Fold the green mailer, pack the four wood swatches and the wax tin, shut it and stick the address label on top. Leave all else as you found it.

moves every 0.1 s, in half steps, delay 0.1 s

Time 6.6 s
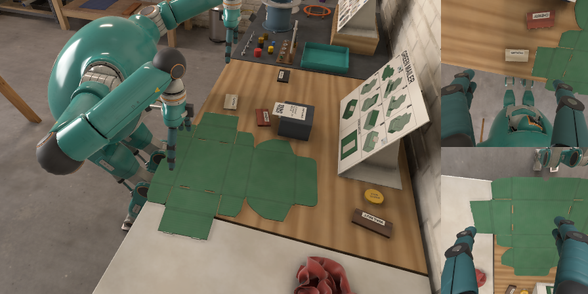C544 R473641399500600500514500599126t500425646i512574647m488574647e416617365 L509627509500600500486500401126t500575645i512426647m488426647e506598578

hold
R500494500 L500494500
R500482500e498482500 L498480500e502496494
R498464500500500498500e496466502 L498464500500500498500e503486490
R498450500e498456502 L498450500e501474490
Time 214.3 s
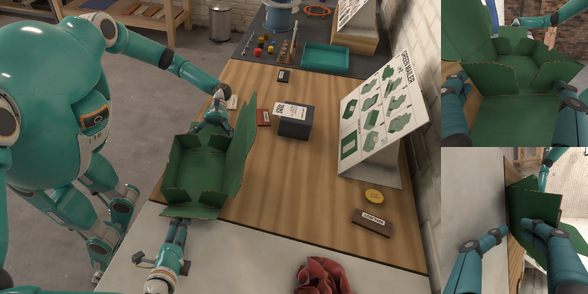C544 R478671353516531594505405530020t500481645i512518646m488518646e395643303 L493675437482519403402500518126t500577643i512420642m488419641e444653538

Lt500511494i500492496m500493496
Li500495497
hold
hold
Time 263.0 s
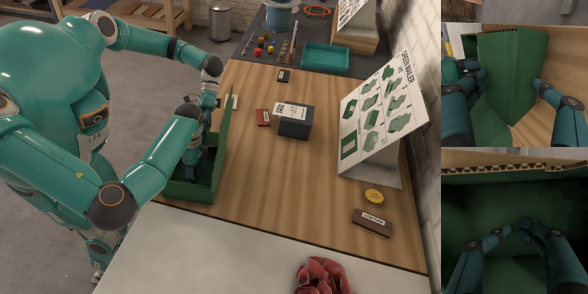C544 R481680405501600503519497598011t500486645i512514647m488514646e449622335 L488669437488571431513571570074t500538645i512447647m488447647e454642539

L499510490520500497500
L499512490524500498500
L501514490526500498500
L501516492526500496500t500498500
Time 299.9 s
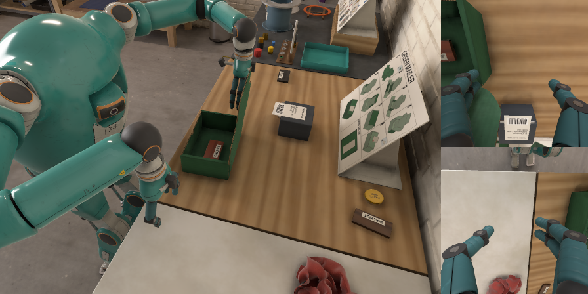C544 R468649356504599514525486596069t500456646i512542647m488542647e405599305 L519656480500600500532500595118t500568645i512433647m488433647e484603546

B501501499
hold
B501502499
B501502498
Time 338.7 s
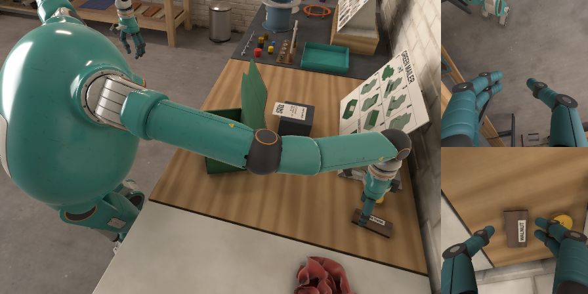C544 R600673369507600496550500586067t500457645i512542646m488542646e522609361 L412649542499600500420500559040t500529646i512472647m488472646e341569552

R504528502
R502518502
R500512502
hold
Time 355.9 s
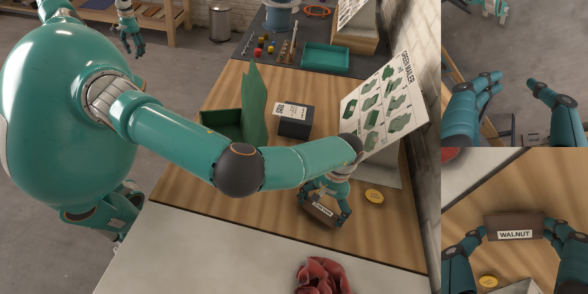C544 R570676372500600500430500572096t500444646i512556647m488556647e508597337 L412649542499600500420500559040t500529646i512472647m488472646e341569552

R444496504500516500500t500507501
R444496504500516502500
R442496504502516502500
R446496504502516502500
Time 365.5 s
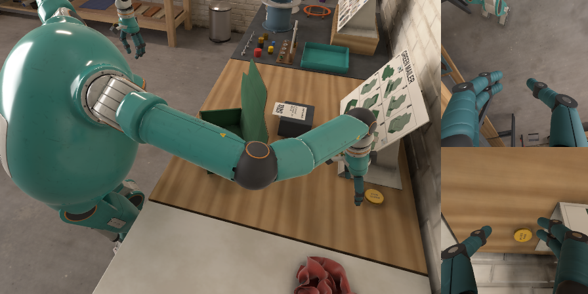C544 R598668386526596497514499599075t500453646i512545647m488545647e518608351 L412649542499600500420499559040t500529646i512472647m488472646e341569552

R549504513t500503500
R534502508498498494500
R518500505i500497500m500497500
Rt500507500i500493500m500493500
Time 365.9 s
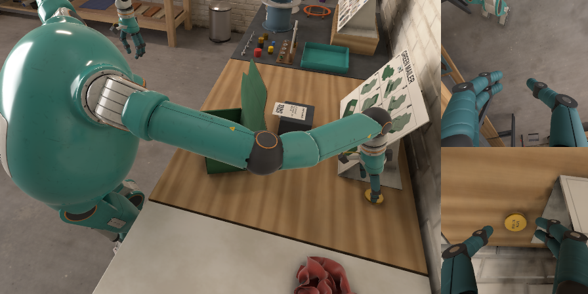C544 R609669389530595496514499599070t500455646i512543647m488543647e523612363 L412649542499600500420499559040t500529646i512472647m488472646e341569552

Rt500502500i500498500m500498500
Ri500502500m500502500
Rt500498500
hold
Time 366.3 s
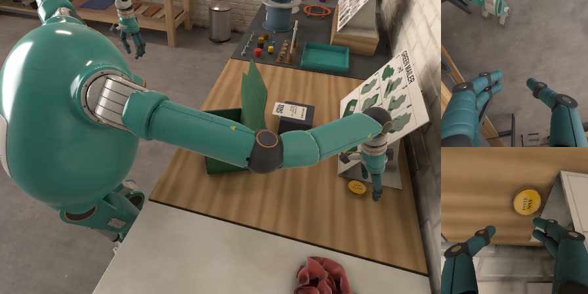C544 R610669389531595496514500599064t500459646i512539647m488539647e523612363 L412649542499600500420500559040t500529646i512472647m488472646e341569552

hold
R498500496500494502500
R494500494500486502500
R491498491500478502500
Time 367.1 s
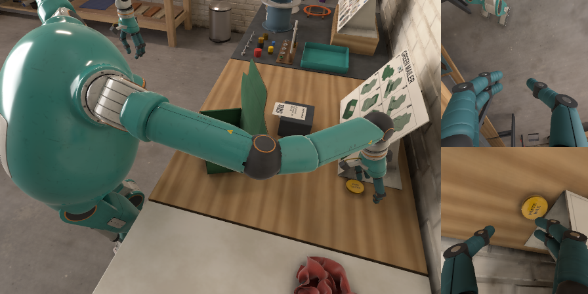C544 R607669387528596503489500599067t500457646i512542647m488542647e521611359 L412649542499600500420500559040t500529646i512472647m488472646e341569552

R492498503500466504500
R492504503498464506500
R494504504498464504500
R494502506500466504500
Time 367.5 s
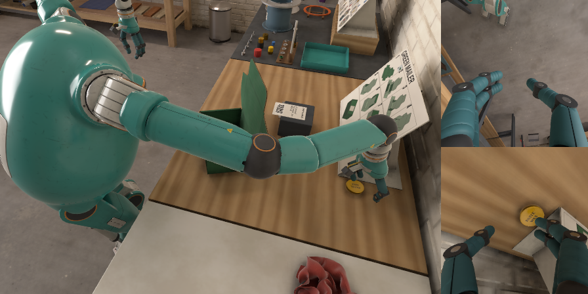C544 R606670388523597509463500593067t500457646i512542647m488542647e521611359 L412649542499600500420500559040t500529646i512472647m488472646e341569552

R496502506500466504500
R497502508498466502500
R497504510498466502500
R495504510498466502500
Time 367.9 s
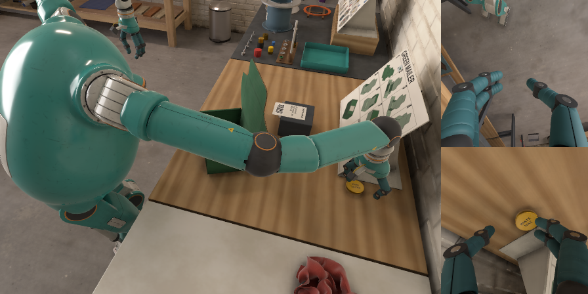C544 R605670389518597513441500581067t500457646i512542647m488542647e522611361 L412649542499600500420500559040t500529646i512472647m488472646e341569552

R497502512498466502500
R499504514498466502500
R499506516498466502500
R499510518498466502500
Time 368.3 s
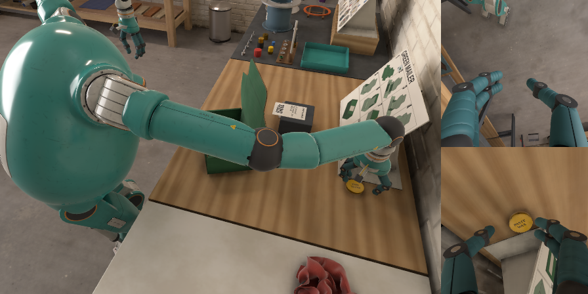C544 R604671392513598516422500563067t500457646i512542647m488542647e523612365 L412649542499600500420500559040t500529646i512472647m488472646e341569552

R501514518498470502500
R501518518498478500500
R501516514500484500500
R500510506500492500500
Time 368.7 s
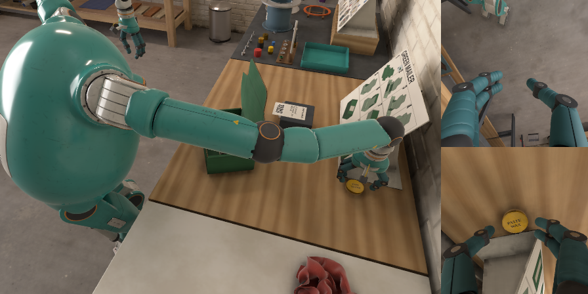C544 R604674396509598517411500546067t500457646i512542647m488542647e525613372 L412649542499600500420500559040t500529646i512472647m488472646e341569552

hold
hold
hold
R502506500
R502514502t500501500i500499500m500499500
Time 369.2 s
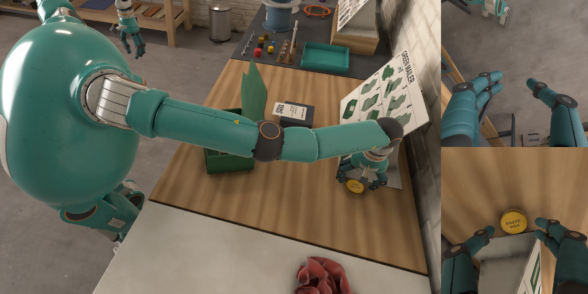C544 R604675397508598517410500544067t500457646i512542647m488542647e525614373 L412649542499600500420500559040t500529646i512472647m488472646e341569552

R502516506
R502514506
R502516504t500504499i500497500m500497500
R500518502t500501500i500498500m500498500
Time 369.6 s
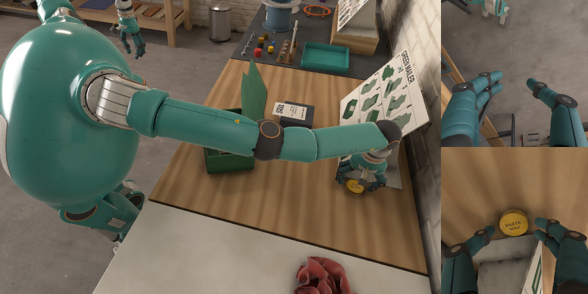C544 R604678397508598517410500544066t500458646i512541647m488541647e526615375 L412649542499600500420500559040t500529646i512472647m488472646e341569552

Rt500504500i500497500m500497500
R500504500t500499500i500499500m500499500
Rt500504500i500496500m500496500
Rt500505500i500495500m500495500
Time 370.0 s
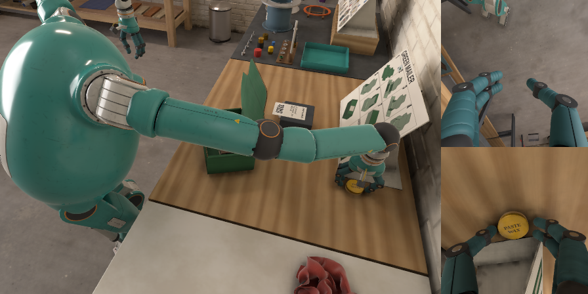C544 R604680398508598517410500544062t500461646i512539646m488539647e526616377 L412649542499600500420500559040t500529646i512472647m488472646e341569552

Rm500495500
hold
Ri500495500m500498500
hold
Rt500502500i500499501m500498500
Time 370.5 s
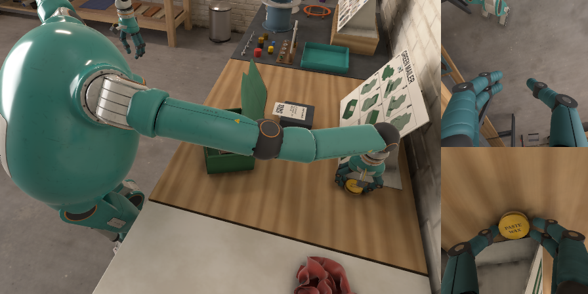C544 R604680398508598517410499544053t500465646i512538646m488534647e526616377 L412649542499600500420500559040t500529646i512472647m488472646e341569552

Rt500506499i500496500m500496499
Rt500510498i500493500m500493499
Rt500512497i500490499m500491498
Rt500510498i500490499m500491499
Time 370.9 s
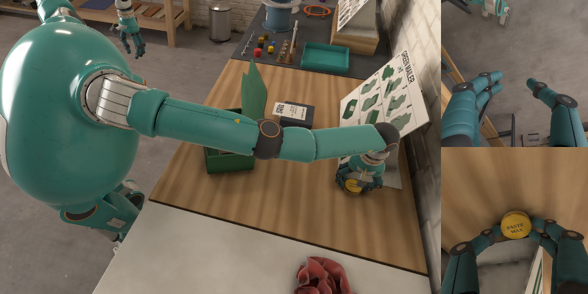C544 R604680398508598517410499544046t500470645i512536646m488531646e526616377 L412649542499600500420500559040t500529646i512472647m488472646e341569552

Rt500509498i500491499m500489498
Rt500509498
hold
Rt500510498
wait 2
R500496498
R500488496
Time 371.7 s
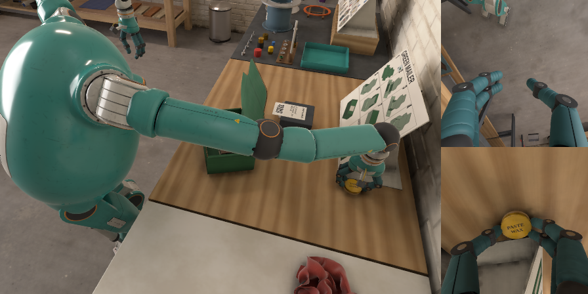C544 R604680398508598517410499544044t500471645i512534646m488531646e526616377 L412649542499600500420500559040t500529646i512472647m488472646e341569552

R496480494500498500500
R491476491
R492484493500498500500
hold
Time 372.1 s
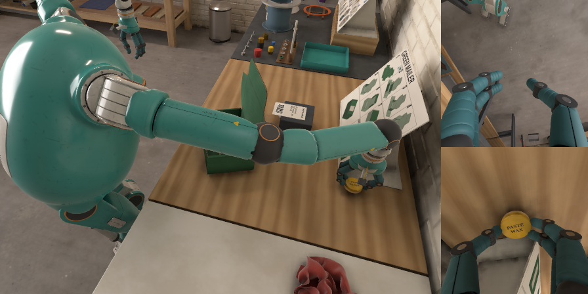C544 R603676396508598517410500543044t500471645i512534646m488530646e525615372 L412649542499600500420500559040t500529646i512472647m488472646e341569552

hold
hold
R488496493500498500500t500509498i500494499m500491498
R477490484
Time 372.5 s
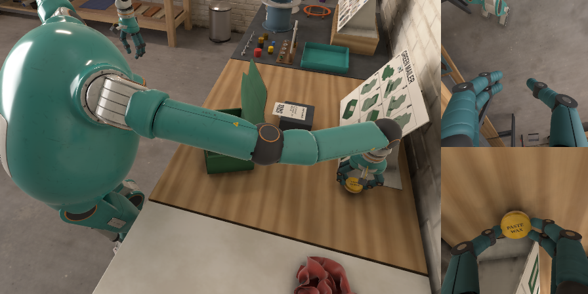C544 R602676396508598517410500543044t500471645i512534646m488530646e525614371 L412649542499600500420500559040t500529646i512472647m488472646e341569552

R468486476500496500500e480488433
R460486475500494500500
R444486472500490500500
R430486467502488500500
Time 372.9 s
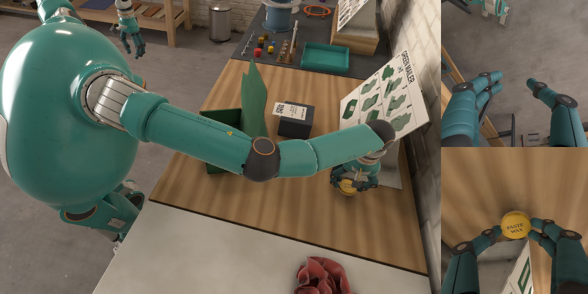C544 R595673392508598517408500539044t500471645i512534646m488530646e521612358 L412649542499600500420500559040t500529646i512472647m488472646e341569552

R418490460502486500500
R414494460502484502500
R410492464500484502500e450422435
R410490472500482502500
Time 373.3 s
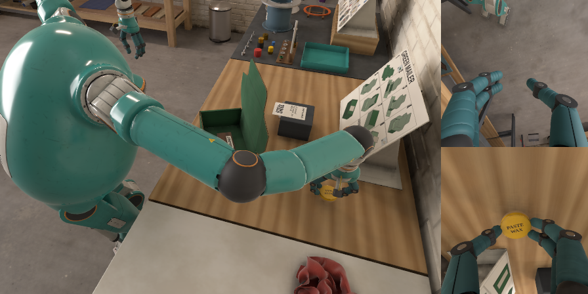C544 R577671384506598518404500529044t500471645i512534646m488530646e510604339 L412649542499600500420500559040t500529646i512472647m488472646e341569552

R411494482500482502500
R414494494502482500500
R415494506502478502500
R415490518500474502500
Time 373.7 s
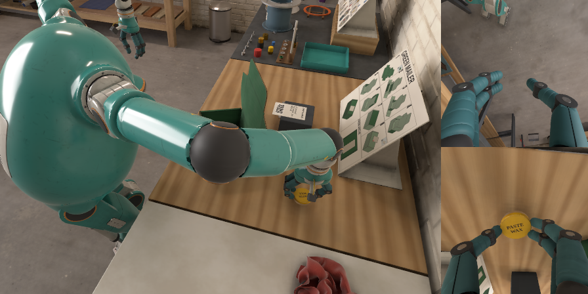C544 R558670381504598519401501516044t500471645i512534646m488530646e500582333 L412648542499600500420500559040t500529646i512472647m488472646e341569551

R414486524500474500500
R414482524500474500500
R412476524502476502500
R410474522502482502500
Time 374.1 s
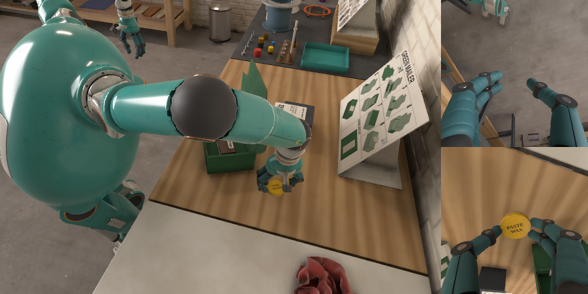C544 R539666387500598519400501497044t500471645i512534646m488530646e494565337 L412649542499600500420499559040t500529646i512472647m488472646e341569552

R409468518500486502500
R411464516500490502500e450448505
R424468521500492500500e458468495
R442478528500494500500e476482498
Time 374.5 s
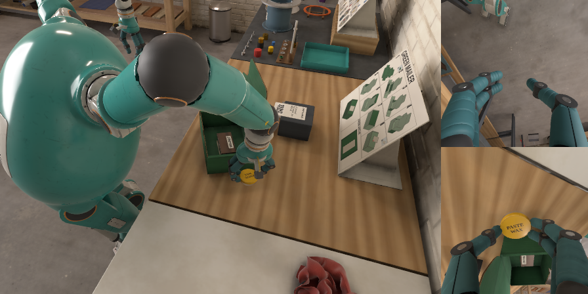C544 R519659391498598519401500488044t500471645i512534646m488530646e484552340 L412649542500600500420500559040t500529646i512472647m488472646e341569552

R458488551500496502500e505496510
R473490576e530502524
R480494587e544512529
R486494583e548518529
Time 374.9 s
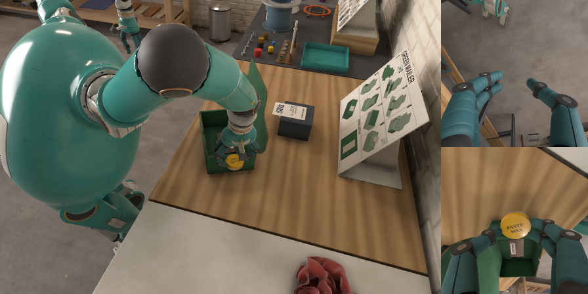C544 R511656404497598518401500485044t500471645i512534646m488530646e484549343 L412649542499600500420499559040t500529646i512472647m488472646e341569552

R486494583e549514539
R484496585e544502559
R482502589e543500571
R482504593e541502579
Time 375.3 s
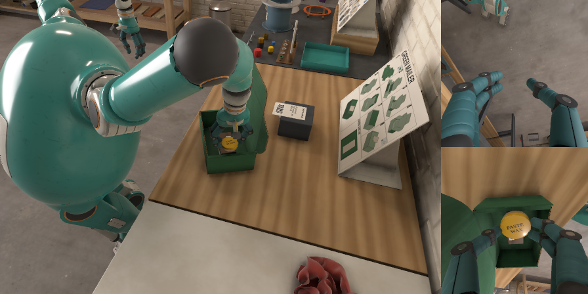C544 R508656421497598518401499485044t500471645i512534646m488530646e495551353 L412649542499600500420499559040t500529646i512472647m488472646e341569552

R484502595e537504583
R484506595e535510582
R486508593e531518578
R489512579e532532560
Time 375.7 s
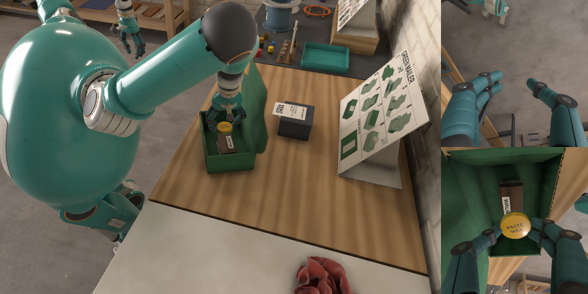C544 R504657442497598518401499485044t500471645i512534646m488530646e503552371 L412649542499600500420499559040t500529646i512472647m488472646e341569552

R492518564e540554535
R495524550e545570519
R499530540e543580511
R500526530e534574502 Le502500500
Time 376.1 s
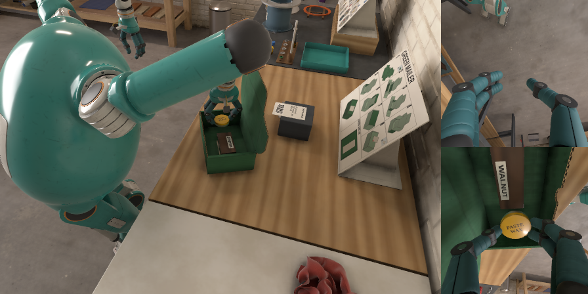C544 R503662455497598518401500485044t500471645i512534646m488530646e511563381 L412648542500600500420500559040t500529646i512472647m488472646e341569552

R499524520e524564498
Re512534495
R500504502502500500500
hold
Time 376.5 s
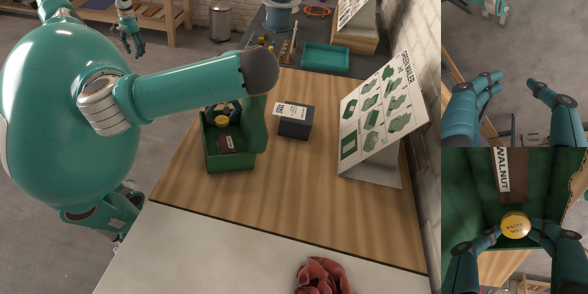C544 R503666458497598518401500485044t500471645i512534646m488530646e517575381 L412649542499600500420499559040t500529646i512472647m488472646e341569552

hold
R500506502 L500504500
R502522502498500502500e505516508 L500520500498500502500e508504501
R500540500e507522515 L500538500e515506493
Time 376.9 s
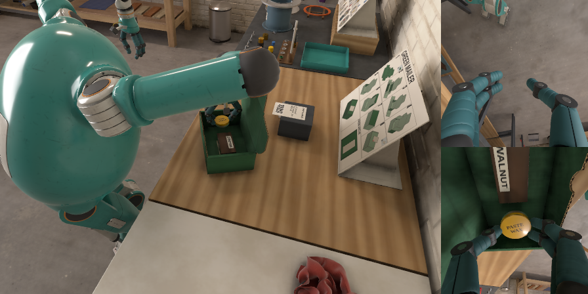C544 R503666459497598519401500485044t500471645i512534646m488530646e517576381 L412649542499600500420500559040t500529646i512472647m488472646e341569551

R500550498e505518518 L500548500e515506485
R500542500e501510520 L500542500e516496475
R500532502e497510514 L498534500e531458450
R502518502502500498500e498512504 L498522500e545430425
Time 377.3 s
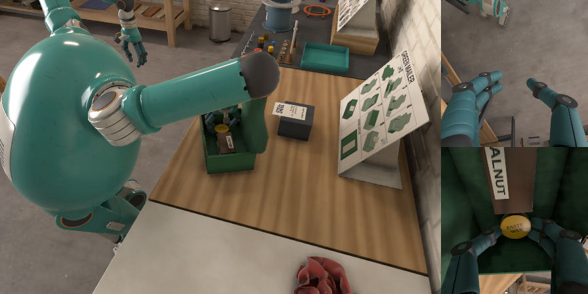C544 R503677458496598518401499485044t500471645i512534646m488530646e518580385 L412659542499600499420499559040t500529646i512472647m488472646e345570549

R502502500e496504498 L502506498502500498500e538440438
Le516472473
L500498502
hold
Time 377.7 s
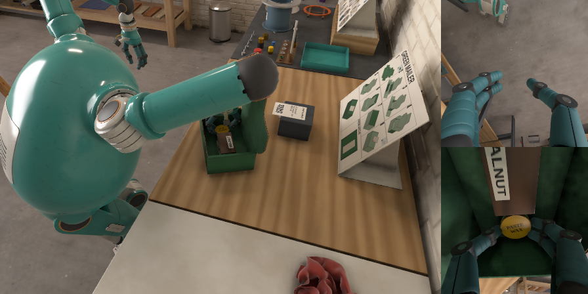C544 R503677459497598519401500485044t500471645i512534646m488530646e518580385 L412660542499600500420499560040t500529646i512472647m488472646e352559537

hold
R502506500
R502508500e504510502
R502510502e506514500
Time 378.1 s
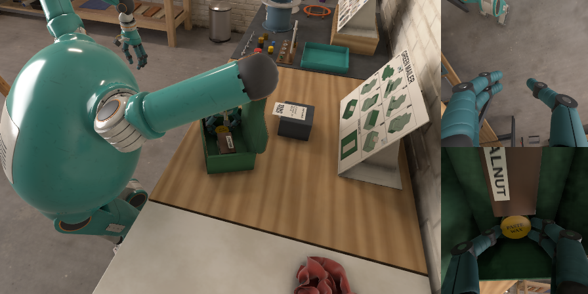C544 R503678459497598519401500485044t500471645i512534646m488530646e518581385 L412661542499600500420499559040t500529646i512472647m488472646e352559538

R502510502e506512500
R500506500e504508500
hold
hold
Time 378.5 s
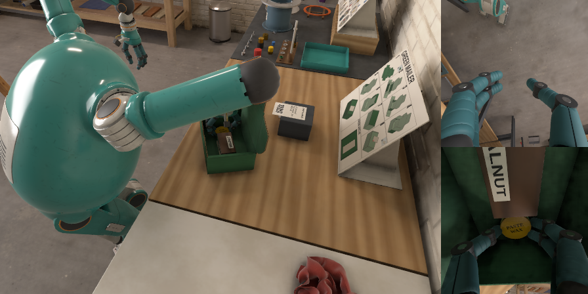C544 R504679459496598519401499485044t500471645i512533646m488530646e519583385 L412661542499600500420499559040t500529646i512472647m488472646e352559538

hold
Rt500507499i500496500m500494500
Rt500502500i500499500m500498500
Rt500499500i500501500m500501500
Rt500498500i500502500m500502500
Rt500497500i500504500m500503500
Rt500497500i500505501m500504500
Rt500497500
Ri500506501
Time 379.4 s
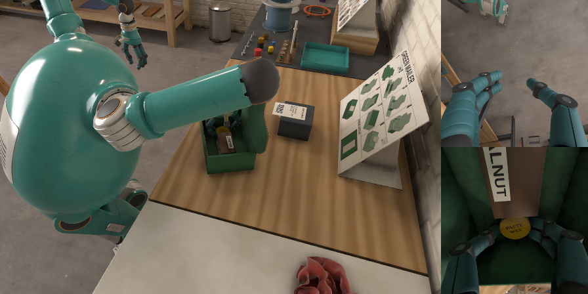C544 R504679459497598519401499485050t500467646i512534645m488534646e519583385 L412661542499600500420499559040t500529646i512472647m488472646e352559538

Ri500507501
Ri500507501
Ri500508501
hold
Ri500508501
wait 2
R500496498i500507501
R500486498
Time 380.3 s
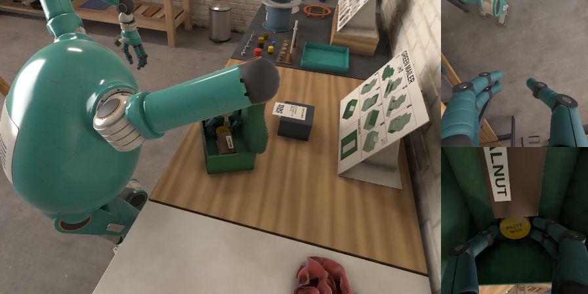C544 R504679459496598519401499485055t500465646i512539646m488535646e519583385 L412661542499600500420499559040t500529646i512472647m488472646e352559538

R502474500t500498500i500501500
R502466500t500499500i500496500m500499500
R500460498t500501500i500495500m500500501
R500454498t500507499i500497500m500496500
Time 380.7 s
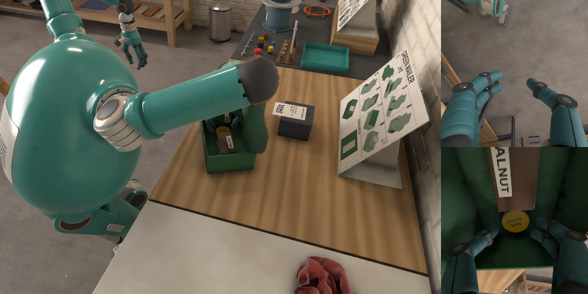C544 R504673459497598519401500485057t500464646i512542647m488535646e518581383 L412661542499600500420499559040t500529646i512472647m488472646e352559538

R498450494t500503500i500497500m500497500
R497450490t500505500i500491500m500495500
R493454487t500503500i500497500m500497500
R491458485t500512498i500492499m500491499
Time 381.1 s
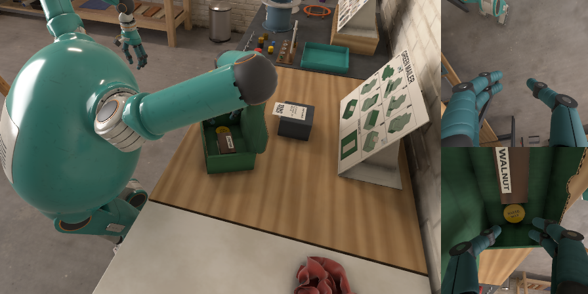C544 R503663457497598519401500485047t500469645i512536647m488531647e516578378 L412661542499600500420499559040t500529646i512472647m488472646e352559538

R489464481t500503500i500495500m500496500
R487470481i500495500m500497500
R491482489i500495500
Rt500500501i500499500m500499500
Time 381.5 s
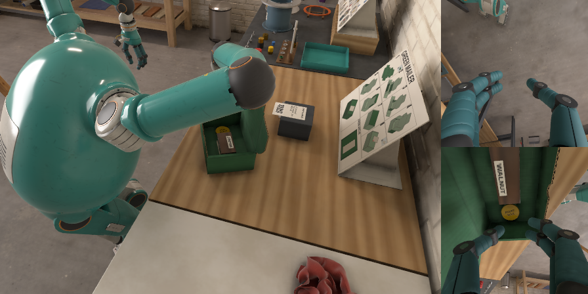C544 R501655453497598519401500485037t500474645i512530647m488526646e514576372 L412661542499600500420499559040t500529646i512472647m488472646e352559538

Rt500509498i500494499m500493499
Rt500499500i500497500m500500501
Rm500501500 L500498500
R500490500500500498500e490474503 L500486500e483506509
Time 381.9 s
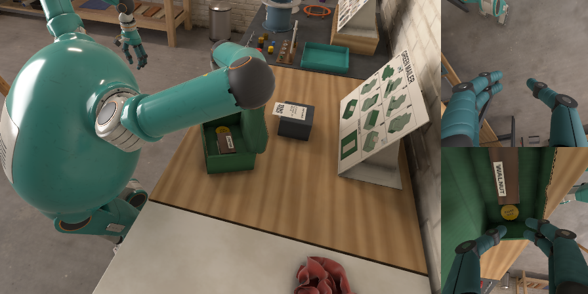C544 R501655453497598519401500485031t500477645i512526646m488523647e514576371 L412661542499600500420499559040t500529646i512472647m488472646e352559538

R500470500m500502500e476438506 L500468500502500498500e466512524
R498452500e468418506 L500454502e462508532
R498448500502500498500e468418506 L500452500e470502530
R500458500500500500500e473430508 L500460500e480502531
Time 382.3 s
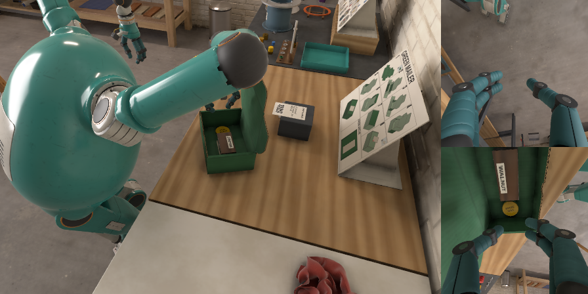C544 R501647453498598520401501485036t500473645i512526646m488526647e509565372 L412653542501600501420500559040t500529646i512472647m488472646e346560542

R502476500e481442515 L500474500e485510537
R502498500498500502500e491468515 L500494500498500502500e494518532
hold
R500506498
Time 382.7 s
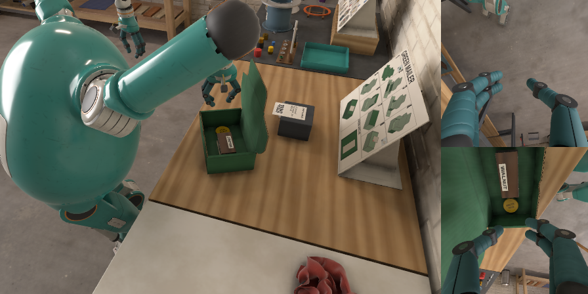C544 R501644453497598519401500485036t500473645i512526646m488526647e505553375 L412649542500600500420500559040t500529646i512472647m488472646e343562549

hold
hold
B499500499
B496501492
